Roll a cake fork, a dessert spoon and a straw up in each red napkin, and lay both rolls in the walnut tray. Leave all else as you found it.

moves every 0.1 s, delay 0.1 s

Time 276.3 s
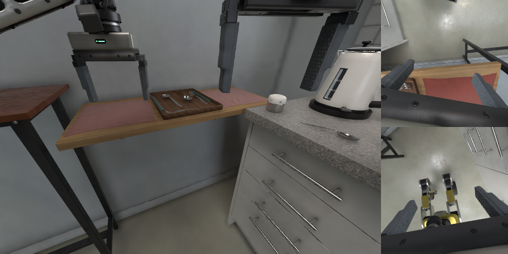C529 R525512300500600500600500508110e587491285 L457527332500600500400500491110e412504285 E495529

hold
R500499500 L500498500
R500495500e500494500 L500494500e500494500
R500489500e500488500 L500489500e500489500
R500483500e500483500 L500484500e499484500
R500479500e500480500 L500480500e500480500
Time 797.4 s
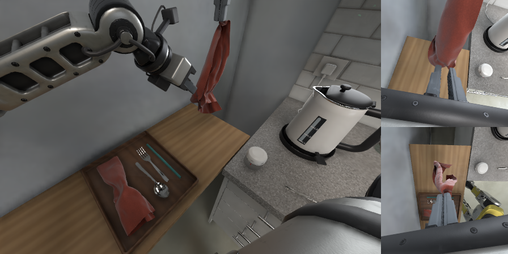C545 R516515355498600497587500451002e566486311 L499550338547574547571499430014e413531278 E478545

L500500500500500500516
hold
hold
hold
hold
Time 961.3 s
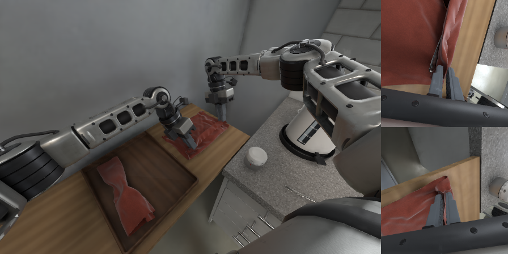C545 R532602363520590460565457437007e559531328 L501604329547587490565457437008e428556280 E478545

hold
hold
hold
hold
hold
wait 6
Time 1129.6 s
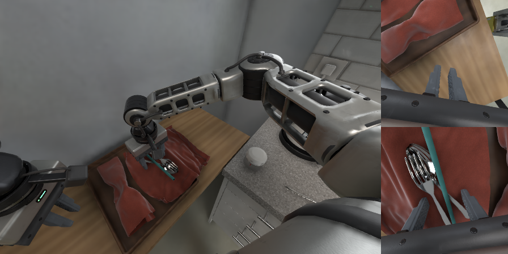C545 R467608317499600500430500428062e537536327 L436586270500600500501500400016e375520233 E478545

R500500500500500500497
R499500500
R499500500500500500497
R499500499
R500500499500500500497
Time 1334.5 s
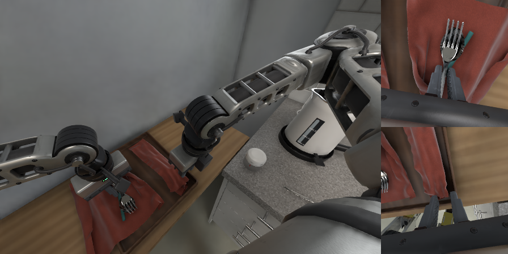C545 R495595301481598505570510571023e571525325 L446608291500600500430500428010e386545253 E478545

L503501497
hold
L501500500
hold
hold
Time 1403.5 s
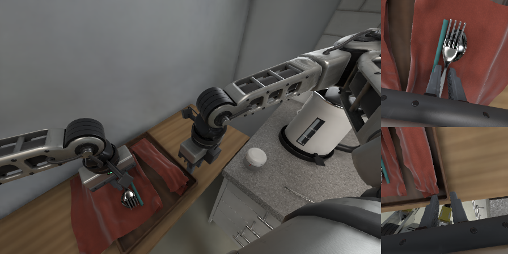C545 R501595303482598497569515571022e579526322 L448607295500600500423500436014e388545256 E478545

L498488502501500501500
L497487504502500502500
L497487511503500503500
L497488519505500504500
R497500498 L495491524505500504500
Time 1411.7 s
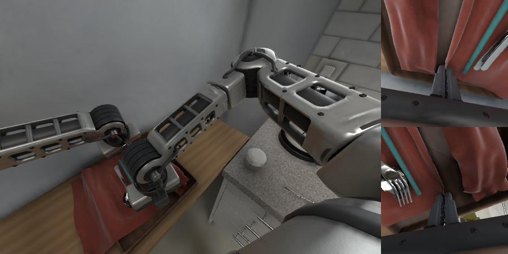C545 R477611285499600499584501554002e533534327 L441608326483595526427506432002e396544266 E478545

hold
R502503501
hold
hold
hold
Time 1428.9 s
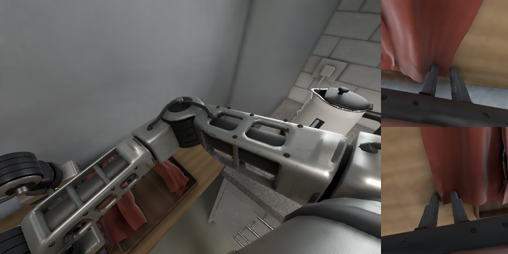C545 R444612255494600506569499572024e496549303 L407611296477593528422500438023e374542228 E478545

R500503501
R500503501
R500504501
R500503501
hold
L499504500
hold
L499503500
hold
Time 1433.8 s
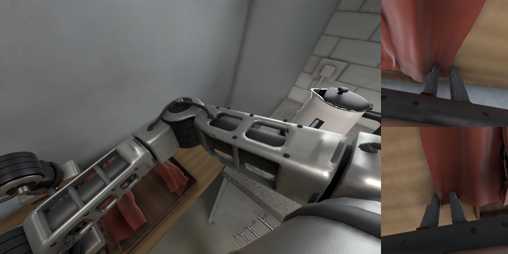C545 R444612255494600506569499572020e496549303 L407611297478593528422500438020e374543228 E478545

R500503501500500500495 L500504500499500500494
hold
R500503501
L499503500
R500503501500500500497 L499503500500499500497
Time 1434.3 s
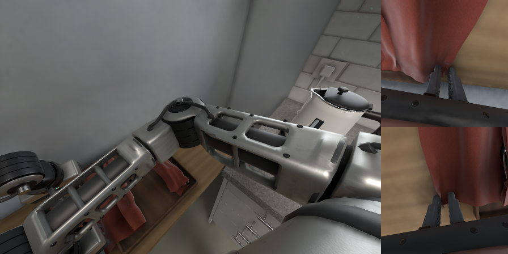C545 R444612255494600506569499572015e496549303 L407611297478593528422500438014e374543228 E478545

R500503502 L500504500500499500496
R500503502500500500497 L500504500499500500497
R501503502 L500503500499500500495
R501503501500500500497
L500504500499500500506
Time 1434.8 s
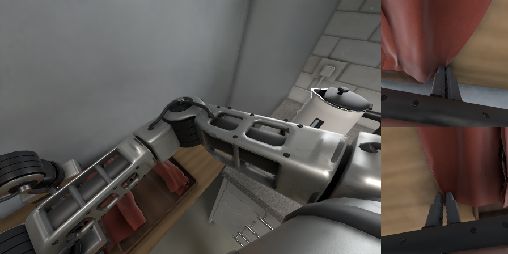C545 R444612255494600506569499572002e497549304 L408611297478593528422500437002e374543229 E478545

R501503501500500500506
hold
L501503500
hold
R500503501500500500497 L500504500500500500497
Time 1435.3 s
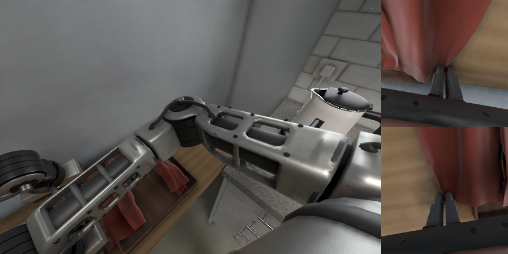C545 R444612256494600506569500572006e497549304 L408611297477593527422500437006e375543229 E478545

R501503502 L500504500
L501503500
R501503502500500500505 L501503500499500500505
L500504500
R501503502500500499495 L500504500500500500495
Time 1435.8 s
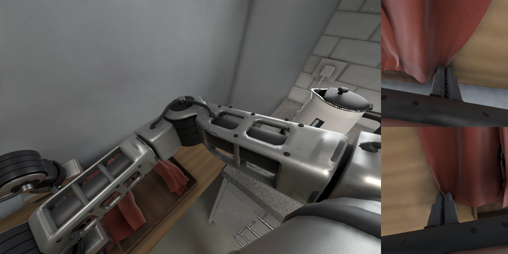C545 R444612256494600506569500573004e497549304 L408612298477593528422499437003e375543229 E478545

L501503501
hold
L500504500
hold
hold
L500503500
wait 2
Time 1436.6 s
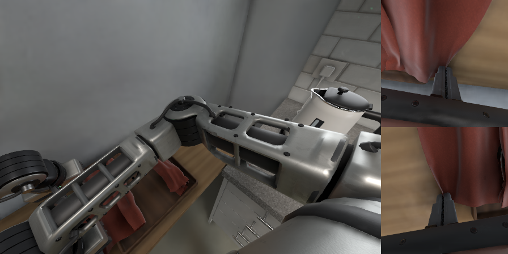C545 R444612256494600506569500573002e497549304 L408611298477593528422500437002e375543230 E478545

R502501501 L500501500
R502498501501501500500 L500498500
R503494501 L501494499
R503490500500502500500 L501490499500501499500
R503488501500503500500 L502488500
R504486502 L503487501
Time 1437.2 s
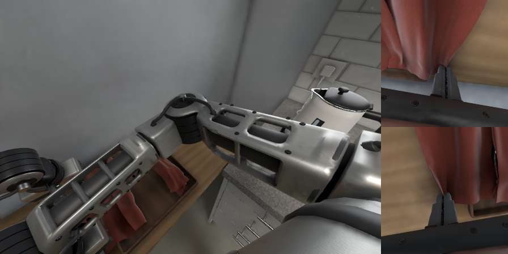C545 R446609256494600506570500571002e498547305 L408608297478593528422500438002e374541229 E478545

R504486502500502500500 L504487503499500500500
R504487502 L506487504
R505487503500501500500 L506487504
R506487503500502500500 L506487505
R506488504 L506488506499500499500
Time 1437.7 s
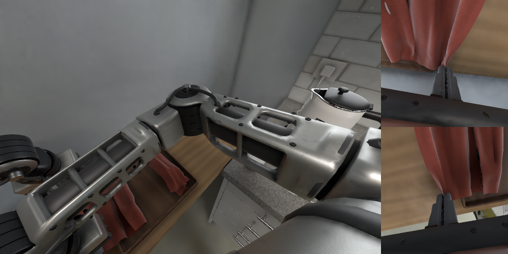C545 R448601257494600507573500569002e499543308 L411601299478594527422500438002e375539232 E478545

R505489506500501500500 L507489506
R506489507499501500500 L507489506499500500500
R507490507499501500500 L508489507499499501500
R508491506499502500500 L508490507498499501500
R509491506498502501500 L509490507
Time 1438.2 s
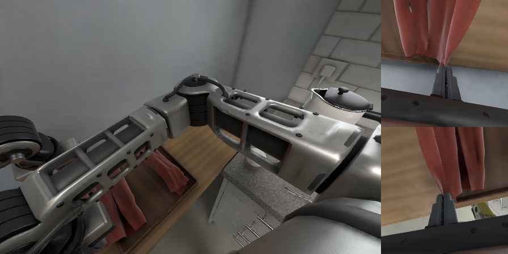C545 R452595261494600506574501567002e503541312 L415595302478594525422499437002e377537238 E478545

R509491507498501501500 L509491507498499501500
R509492508498501501500 L510491508
R509495508498501501500 L510493509498500501500
R508496507498501501500 L509495508498500501500
R509497507498501501500e514505508 L509497508498500501500
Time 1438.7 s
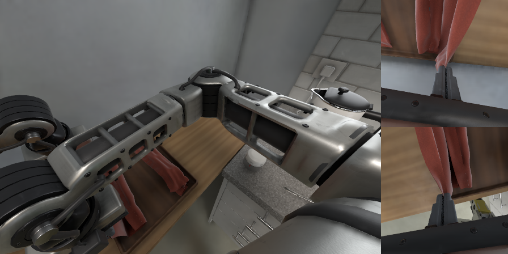C545 R457591265492600502576505565002e510540317 L420590307476595521423495437001e381536247 E478545

R510498508497501501500 L509498507497500502500
R510498510497501501500 L510498508497500502500
R510498511497501502500 L510498509497500502500
R509499509497501502500 L510499508497500502500
R508500507 L509500507498500502500
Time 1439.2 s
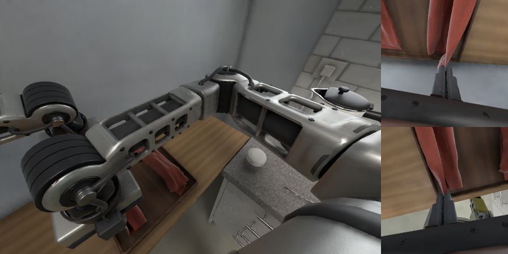C545 R462590270489599497576510564002e520542322 L426589311473595516423489437001e386535256 E478545

R506500506498500501500 L506500506499500501500
R504500504 L504500505499500501500
R502500502
hold
hold
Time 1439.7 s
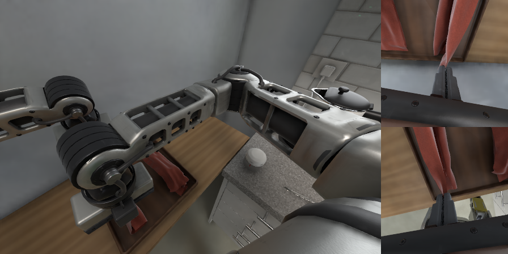C545 R464590272488599495576513563002e524542323 L428589314471595514423486437001e389535259 E478545

hold
hold
hold
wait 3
R500499501498500502500 L500499501498500501500
R501499502496500504500 L501499501497500503500
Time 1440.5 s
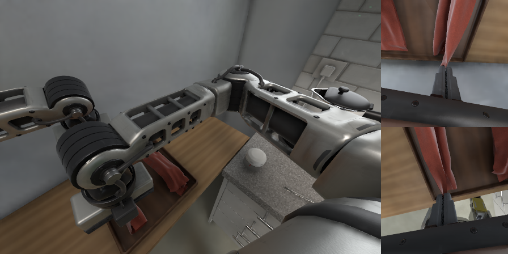C545 R464590272487599495576513563002e525542323 L428589314471595514423486437001e389534260 E478545

R503499503494500506500 L502500502495499505500
R503498503493500507500 L503500503493499507500
R504498503491501508500 L504499504492500509500e519488520
R505498503490501509500 L505499504492500509500e523483521
R506499504490500510500 L505499504491500509500e524485520
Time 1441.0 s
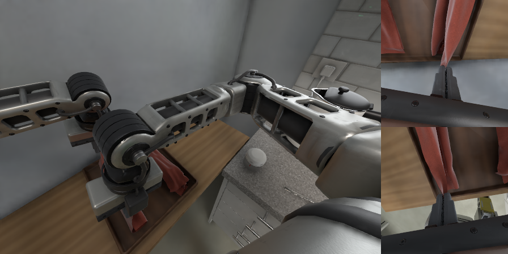C545 R466588273475595482574531560002e539548326 L430588315460592503426470440001e398530269 E478545

R505500504490500510500 L505501504491500509500e526485519
R505501504491500510500 L505502505492500508500e527486518
R506502503492500508500 L504502505493500507500e525490515
R504501503494500506500 L503501504495500506500e518494510
R502501501495500504500 L501502502496500504500e514494507
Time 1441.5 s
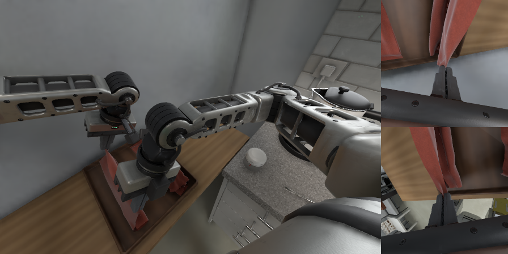C545 R469589275459585467567553553002e556554324 L432589318447584489433450445001e411524277 E478545

R501501500 L500501501
hold
hold
hold
hold
R501501501 L501501501
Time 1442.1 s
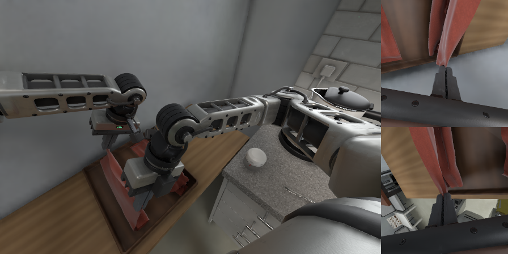C545 R469589276457583464566556551002e558556324 L432589318445582487434447447001e413523278 E478545

R503502503 L502502502e505496502
R505504504500499501500 L504503504e508494503
R506506505 L506503506e510496504
R506506505499500501500 L507505506e509501504
R506506506 L506506506
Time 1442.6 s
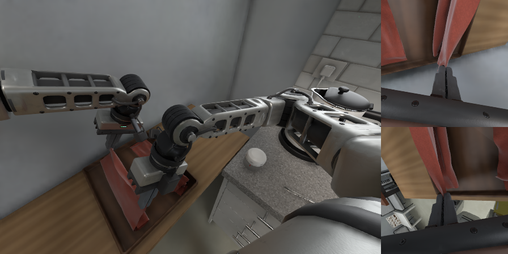C545 R472591278457582463564557551002e563556323 L435591320445582487434447447001e417522280 E478545

R506507505 L506507506
R506508505 L506507506501501500500
R505509505 L506508505
R504509505499499501500 L505509504
R505509505 L505509505
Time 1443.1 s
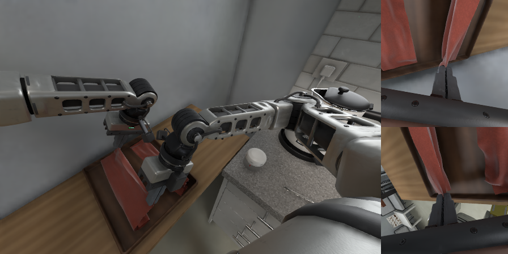C545 R474596281456582462564558551002e568558321 L438595323445582488434448447001e421525282 E478545

R506510504 L505509505
R505510504 L505510504
R505510504 L504510503
R504511504 L503510503
R503512503 L503511502
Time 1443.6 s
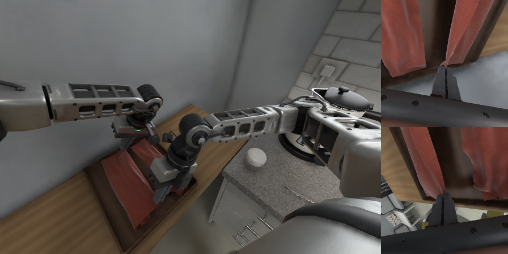C545 R477601283456581462563558551002e572559319 L440601325445582488434447447001e424529283 E478545

R501511502499500501500 L503510502
R501509502 L502508501
R501506501 L501506501
R500504501 L501504500
R500502500 L501502500
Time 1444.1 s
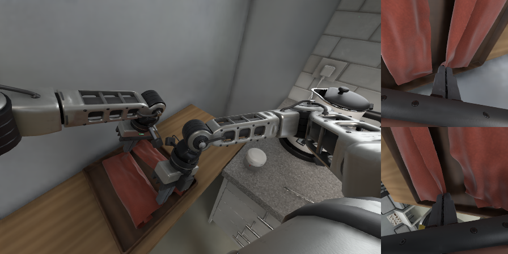C545 R478606284455581461563559551002e573561318 L441605326445582488434448447001e426532284 E478545

L500501500
hold
hold
hold
hold
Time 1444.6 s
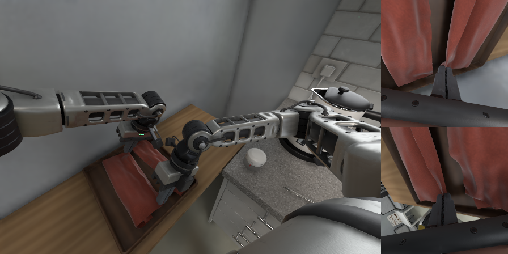C545 R478606284455581461563559551002e573561317 L441605326445582488433448447001e426532284 E478545

hold
hold
hold
R500502500 L499501499
R500503500500500500514 L499502499
R501503500500500500507 L499502499
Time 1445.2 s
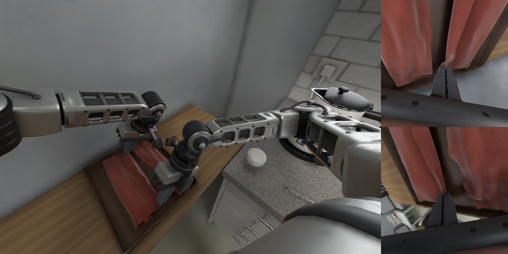C545 R478607284455581461563559551005e573561317 L441605326445582488433448447001e426532284 E478545

R501502500500500500507 L499502499
R502501501 L499501499
R502500502 L499500500499500500514
R503499504 L500500500500500500507
R504499505 L501500500500500500494
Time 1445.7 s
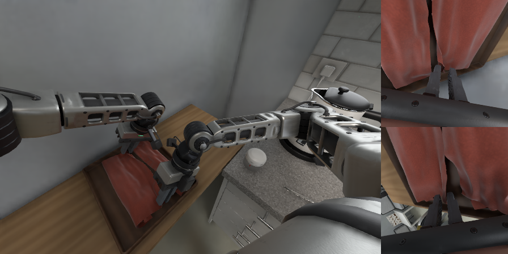C545 R479607285455581461563559551012e575561317 L441606325445582488433447447015e426532284 E478545

R504497504 L500499500
R504495504 L501497501
R503494503 L502495502
R502493502 L502494502
L501495501
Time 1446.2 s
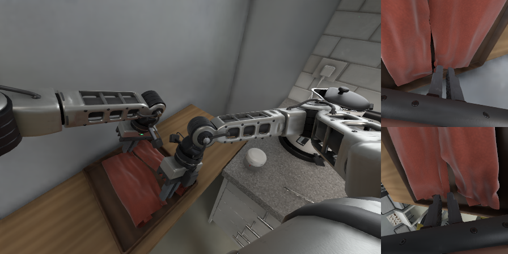C545 R481604287455581461563559551012e577559317 L441604326445582488433447447008e426531284 E478545

hold
R500500500
hold
R500499500501500500505 L500500500500500500503
R500498500502500498500 L500498500502500499500
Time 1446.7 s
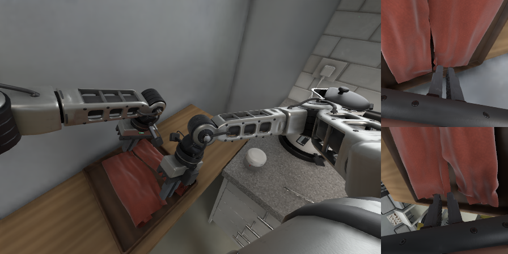C545 R481604287455581462563559551014e577559317 L441603326445582488433447447011e426531284 E478545

R499496499504500496500 L499496500504499498503
R498493498506500494500 L498494499507499496500
R497492497508500492500 L497494499509499495500
R496493495510499491500 L495494498511499494500
R494496494511499490503 L494497497511499492504
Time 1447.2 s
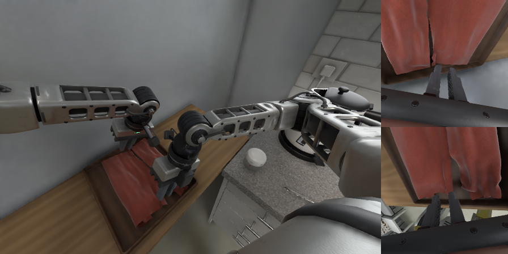C545 R480601285466590472569544558017e567556322 L440601325451587499431461439014e417526280 E478545

R492499494511499489500 L492500497511499492500
R490501494511499489500 L491501496511499492500
R489502492512499489500 L490502494512499491500
R488502490512499490500 L489502493512499491503
R487502490511499491500 L488502493510499492500
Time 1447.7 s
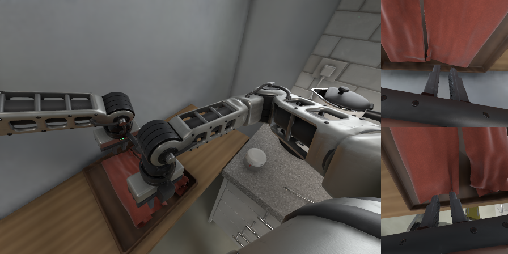C545 R474601281485599493574516566020e542552325 L435601323466592518428487432021e401524271 E478545

R489502490509499491505 L489502494509499494500
R491501492507499493500 L492502496507499495500
R494500494504499496500 L495502497504500496500
R497500497502499498497
L500501500501500500500
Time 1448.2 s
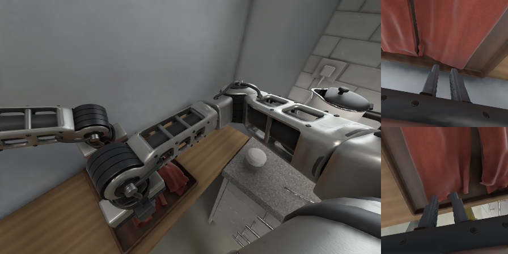C545 R470601278496600504574500568022e527550322 L431602321473592528428500431021e393525264 E478545

hold
hold
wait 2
R500501500 L499500500
R499502499500501500500 L499501500499500500500
R499503498 L498502501
